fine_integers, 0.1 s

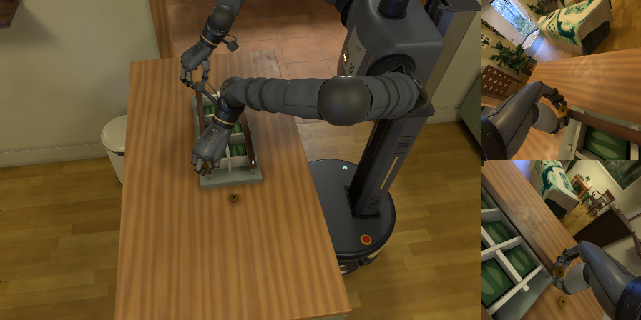R 586 -53 91, 0 -1 -100, 91 42 0, 18, tips 16 29 124, 24 61 125, 6 63 125, -11 43 56, -22 42 51. L 559 276 91, 0 -1 -100, -66 -75 0, 19, tips 16 -30 125, 24 -64 125, 6 -64 125, -10 -43 56, -22 -42 51. Base. Camera 512 916 930, -4 -61 -79, -100 7 0
58568,-5302,9072,16882,26438,-136,1785,1606,2890,12449,2441,6056,12545,597,6294,12501,-1053,4262,5590,-2203,4191,5055,55887,27622,9081,29326,-11125,74,1867,1561,-2998,12462,2368,-6369,12533,609,-6361,12494,-1018,-4331,5572,-2208,-4175,5104,0,0,0

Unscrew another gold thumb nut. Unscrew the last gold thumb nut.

58706,-5575,8944,12807,28703,-26,302,1375,4030,12138,2300,5442,12379,569,5732,12286,-1077,4285,5574,-2128,4110,5120,55908,27822,9086,30757,-6332,-12,381,1659,-4405,12050,2269,-5782,12326,560,-5908,12293,-1027,-4297,5573,-2152,-4126,5138,0,0,-1
